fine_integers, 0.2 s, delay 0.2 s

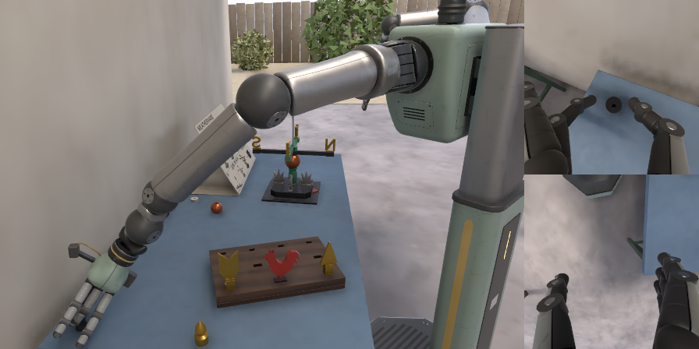R 459 -370 274, 0 0 -100, 76 65 0, 126, tips 0 -75 145, 23 74 147, 0 74 147, -23 74 147. L 333 914 46, 26 62 -74, 88 -47 -9, 47, tips 0 34 145, 23 -103 129, 0 -30 146, -23 -101 130. Base. Camera -440 1050 609, 71 -60 -36, -65 -76 -2
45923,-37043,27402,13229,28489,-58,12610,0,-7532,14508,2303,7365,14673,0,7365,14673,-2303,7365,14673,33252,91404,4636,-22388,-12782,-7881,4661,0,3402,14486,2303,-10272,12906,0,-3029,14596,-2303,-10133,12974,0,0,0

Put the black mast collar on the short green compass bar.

45929,-37045,27382,13232,28493,-40,12610,0,-7528,14510,2303,7360,14675,0,7360,14675,-2303,7360,14675,33184,91261,3587,-22393,-12775,-7873,4860,0,3412,14574,2303,-10329,12914,0,-3243,14691,-2303,-10286,12916,9,-6,0
